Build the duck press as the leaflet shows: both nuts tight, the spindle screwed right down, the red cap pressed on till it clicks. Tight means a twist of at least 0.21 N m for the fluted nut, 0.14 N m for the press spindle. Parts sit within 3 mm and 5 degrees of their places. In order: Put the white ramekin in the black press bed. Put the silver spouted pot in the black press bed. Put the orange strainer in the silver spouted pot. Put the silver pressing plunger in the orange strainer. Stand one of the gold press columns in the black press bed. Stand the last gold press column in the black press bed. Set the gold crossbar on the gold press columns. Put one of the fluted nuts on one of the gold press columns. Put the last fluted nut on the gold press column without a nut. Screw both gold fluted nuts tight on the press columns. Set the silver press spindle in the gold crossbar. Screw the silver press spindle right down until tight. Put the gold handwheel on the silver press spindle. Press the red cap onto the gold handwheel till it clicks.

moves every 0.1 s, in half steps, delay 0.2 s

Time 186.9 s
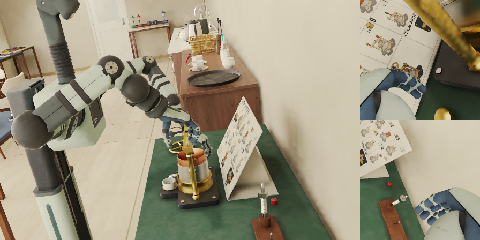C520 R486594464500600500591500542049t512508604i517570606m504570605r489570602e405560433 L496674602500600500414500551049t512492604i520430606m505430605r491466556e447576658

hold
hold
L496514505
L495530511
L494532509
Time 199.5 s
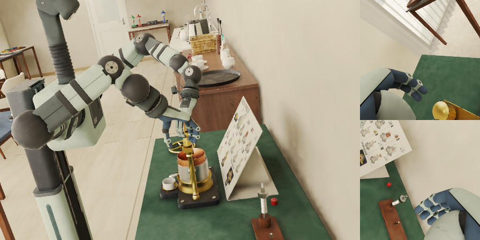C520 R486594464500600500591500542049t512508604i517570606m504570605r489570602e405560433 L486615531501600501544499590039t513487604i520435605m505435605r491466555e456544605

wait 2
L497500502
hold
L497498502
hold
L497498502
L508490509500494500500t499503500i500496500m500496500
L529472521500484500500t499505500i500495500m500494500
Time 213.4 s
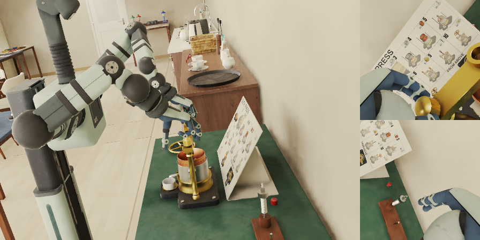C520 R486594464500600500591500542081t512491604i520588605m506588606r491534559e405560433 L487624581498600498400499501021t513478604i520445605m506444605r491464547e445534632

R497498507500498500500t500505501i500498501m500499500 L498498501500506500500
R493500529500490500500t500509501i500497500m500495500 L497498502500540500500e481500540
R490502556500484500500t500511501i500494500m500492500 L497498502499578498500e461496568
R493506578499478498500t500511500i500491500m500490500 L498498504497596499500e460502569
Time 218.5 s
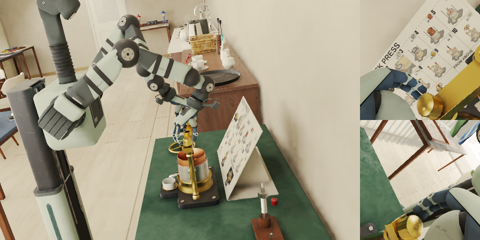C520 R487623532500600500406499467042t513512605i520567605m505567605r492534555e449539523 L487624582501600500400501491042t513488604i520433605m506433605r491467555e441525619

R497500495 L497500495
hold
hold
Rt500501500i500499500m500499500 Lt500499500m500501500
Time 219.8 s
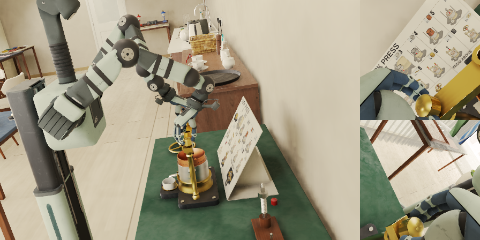C520 R487623531500600500406499467025t513519605i520556606m505558606r492534555e449539523 L487624582501600500400501491025t513480605i520443606m506443606r491467555e441525619

R497500499502570499500t500511498i499496499m500495498r499500499e529514415 L497500499501570502500t501486496i499507498m499506497r500500498e479498568
R498500501500590500500t501519495i498492497m500491496r499500497 L497500499498592501500t502483495i498509498m499509497e470494569
R499500498500596500500t501519494i498490497m499490496 L496498498498600501500t501487496m500507497r500500497e477506569
R497498499500598500500t502519493i498489496m499488495 L496496498499602498500t501485495i499510497m500508497
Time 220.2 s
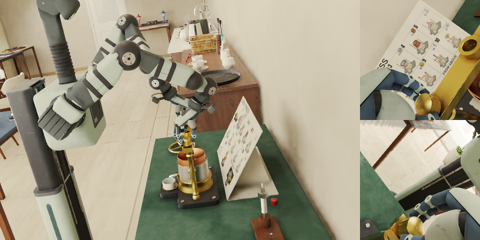C520 R487623531500600500400500509022t513522604i520555606m506557605r491534554e453540508 L487624582499600501406499534021t513477604i520442605m505444605r491466554e436524630

R498498501500598500500t502518494r500500498 L496498498499604498500t501487496i499509497m500507497r500500498
R498498501502600499500r500500498 L496498498500604500500t501485495i499510497m500508497r500500498
R499498498502602499500m500489496r500500498 L496498498500604500500t502483495i499511497m500509497r500500498
R501498497502602499500m500490496r500500498 L496498498500606500500r500500498
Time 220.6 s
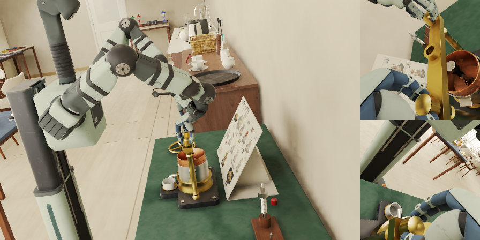C520 R486623531500600500434500575021t514522604i520555605m505556605r491534551e449538486 L487624582500600500458500591021t512477604i519443605m505444605r491466551e437531641

R501498497499600498500 L494498499500606500500r500499498
R501498497499600498500t500518494r500501498 L494498499500604500500r500499498
R501498497499600498500 L493498500501602502500
R501498497499602498500e470486474 L494498502501604502500
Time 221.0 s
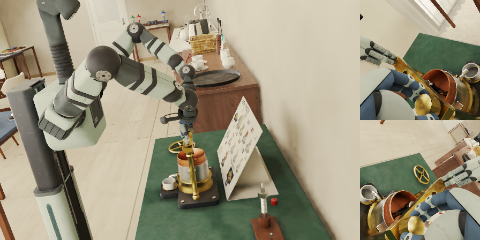C520 R486623531499600500505500600021t514523604i520555605m505557605r491534549e440535471 L487624581501600500536500593021t512477604i520443605m504445605r491466549e446536633

R501498497499602498500r500501499 L494498502501604502500t503482494r500499499
R501498497499598498500 L494498502501600502500
R501498497499596498500 L494498502503598501500
R499498496499596498500e510466583 L494498502502598499500
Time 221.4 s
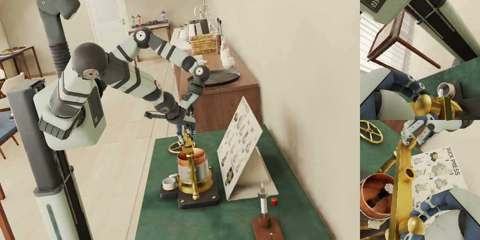C520 R486623532499600501573500568021t514523604i520555605m505557605r491535548e435530471 L487624581500600499592500540021t512478604i520444605m504445605r491465548e454540614

R499498496497594499500e517474600 L495498503500596500500
R499500496497592499500 L495498503503580501500
R499500496497598499500 L495498503503546501500
R498498494496588501500t499519494r500501499
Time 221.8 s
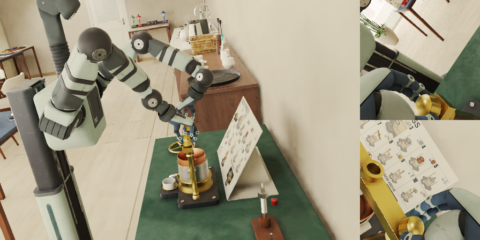C520 R486623532499600502600500503021t514522604i520555605m505556605r491535548e437523492 L487624581499600499595500470021t512478604i520444605m504446605r491465547e452541593

R497498495494550499500
R497498495496516498500
hold
hold
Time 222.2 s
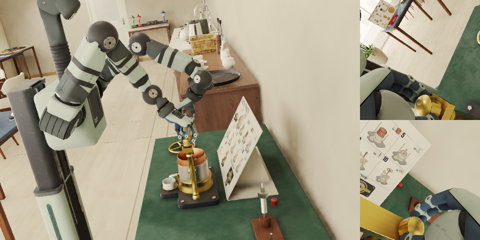C520 R487623532501600501593500462021t513522604i520555605m505556605r491536547e437522508 L487624581499600500593501464021t512479604i520444605m504446605r491465547e452542590

Rt499513496i499493498m500494498 L497498502501496497500t502487496i499506498m500504498
R498498494498496501500t500503500i500498500m500498500 L497498502501494497500t500497500i500501500m500501500
R498498494498490501500t500499500i500501500m500501500 L497498502502488499500t500501500i500499500m500499500
R497498495497480499500 L497498502502476499500
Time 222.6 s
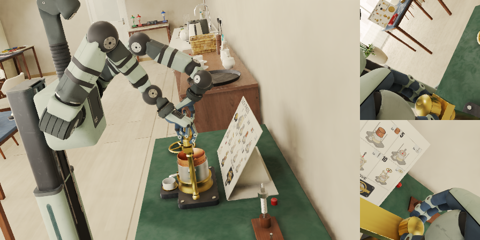C520 R487623532500600501594500465023t514520605i520555605m505557605r491536547e437522507 L487624581500600500594500466023t511480604i520444605m504445605r491465547e452541591

R497498495497448499500t499500500i500501500m500501500 L498500501500444500500t501500500i500499500m500499500
R497500495498416501500i500501500m500501500 L498500501499414498500t501500500i500499500m500499500
R496500498498406501500t499498500i500503500m500504500e491514380 L498498501500402500500t501502500i500496500m500496500
R496500498500404500500t499493500i499508500m500508500r500499503e483514405 L497498499500402500500t501506500i500492500m500491500r500501503
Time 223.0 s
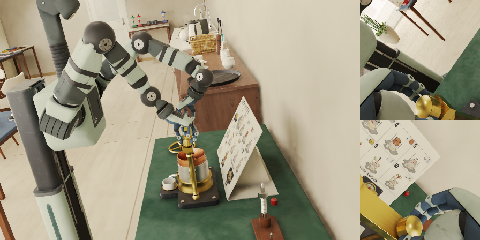C520 R486623531500600500600500501026t513519605i520558605m505558605r491536547e437522493 L487624582500600500600500504026t512482604i520443605m504443605r491465547e454541603

R496498501500402500500i499510499m500508500r500498505 L497498499500402500500t501507500i500491500m501489499r500501504
R497498502500402500500r500498505 L497496502500400500500i500495500m501493500r500501505
R500500500500402500500i500503500r500499505 L497498502500400500500t500502500i500498500r500501505
R500500500502400499500i501500501r500499504 L498498501499400498500
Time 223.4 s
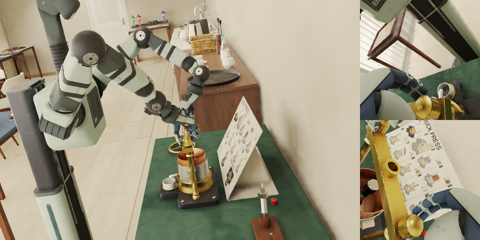C520 R486623531499600500567501574042t512513605i519568605m505566605r491534552e434527474 L487624581500600500561500579042t513488604i520434605m505433605r491466552e451538623

R498500501502400499500 L500498500499400498500m500501500
R497500499500402500500i500499500 L497496499500400500500r500500501e458484555
R498500501500402500500 L497496499500400500500
R498498501500402500500 L498498501499398498500
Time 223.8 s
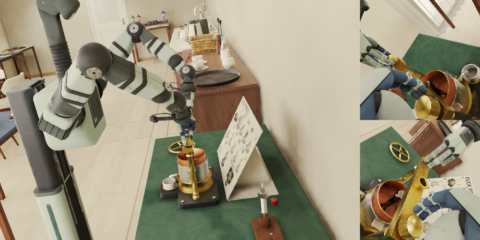C520 R486623531500600500507500600042t512512605i520567606m505567605r491533555e440534472 L487624581500600500498500600042t512488604i520434605m505433605r491466555e441533638

R497498499500402500500 L498498501499398498500
R494500499500402500500 L500498500502400499500
R494502499498404501500 L499498498502402499500
R497500499498406501500 L498498497500404500500e506472423
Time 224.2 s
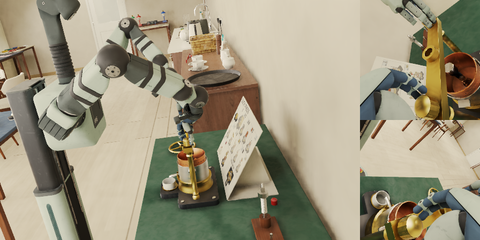C520 R487623531500600501436500577042t512512605i520567605m505567605r491533555e449537487 L487624582499600500428499570042t512488604i520434605m505433605r491466555e435527637

R497500499500406500500 L499498498500402500500e522494427
R496500501500408500500 L502498499499404498500e526500410
R497500502500406500500 L499498498499432498500
R497498499500406500500 L498498497502472499500
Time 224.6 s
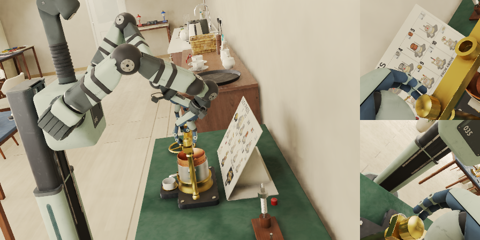C520 R486623531500600500401500514042t512512605i520567605m505567605r491533555e453540507 L487624582500600500400500503042t512488604i520434605m505433605r491466555e438523620

R498496501499434498500 L497498499
R497498502499474498500
R497500499500496500500
hold
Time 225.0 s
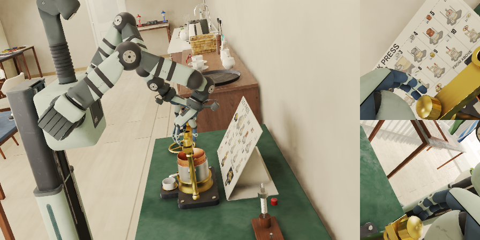C520 R486623532500600500406500467042t512512605i520567605m505567605r491533555e451541522 L487623582500600500400500491042t512488604i520434605m505433605r491466555e438522614

hold
hold
R497498502
L497500502
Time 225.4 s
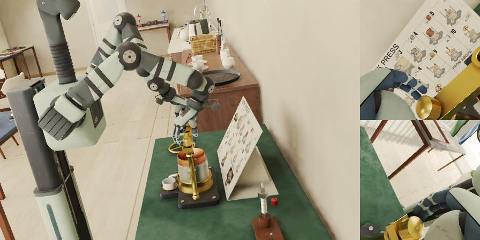C520 R486623531500600500406500467042t512512605i520567605m505567605r491533555e451541522 L487624581500600501400500491042t512488604i520434605m505433605r491466555e438522614

hold
hold
R497500499t500501500 Lt500499500
Rt500504500i500496500m500496500 Lt500496500i500504500m500504500
Rt500505500i500495500m500495500 Lt500495500i500505500m500505500
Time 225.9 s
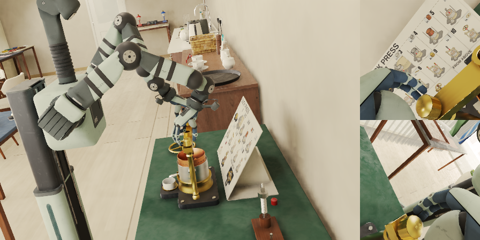C520 R486623532500600500406500467042t512512605i520567605m505567605r491533555e451541522 L487624582500600501400500491042t512488604i520434605m505433605r491466555e438522614

Rt500505500i500495500m500495500 Lt500495500i500505500m500505500
Rt500505500i500495500m500495500 Lt500496500i500504500m500505500
Rt500505500i500495500m500495500 Lt500496500i500504500m500505500
Rt500505500i500495500m500495500 Lt500496500i500504500m500505500
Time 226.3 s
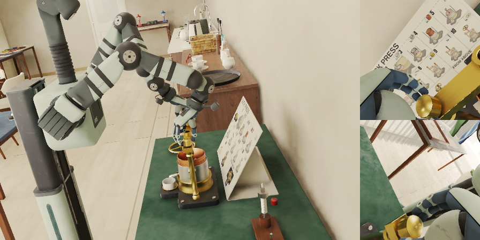C520 R486623532500600500406500467031t513518605i520561605m505561605r491533555e451541522 L487624582500600500400500491031t513483604i520440605m505439605r491466555e438522614

Rt500505500i500495500m500495500 Lt500496500i500504500m500505500
R497498499t500502500i500499500m500499500 L497498499t500496500i500499500m500499500
Rt501510497i500496498m500496498r500501499 Lt500496499i499502500m500502499
Rt502518495i499492498m500493497r500500498 Lt501488497i499506499m500507498r500499498
Rt502522492i499490497m500490496r500500497 Lt502481494i499511497m499511496r500500497
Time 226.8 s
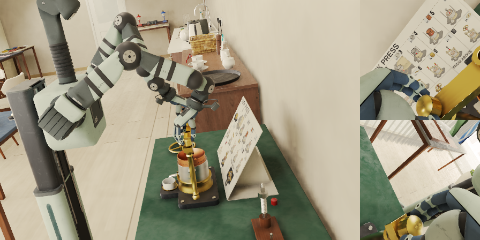C520 R486623532500600500406500467024t513521605i520557605m505557605r491534555e451541522 L487624582500600501400500491025t513479605i520441605m505442605r491466555e438522614

Rt502521493 Lt502481494
R497498499500528500500t502521493i498489497m499489496r500500498 L497498499500530500500t502479494i499511497m499511496r500500498
R496498501500568500500r500500498 L496500501500572500500m500511496r500500498e489502576
R496498501500590500500i498490497r500500498 L497500502498592501500r500500498e479498575
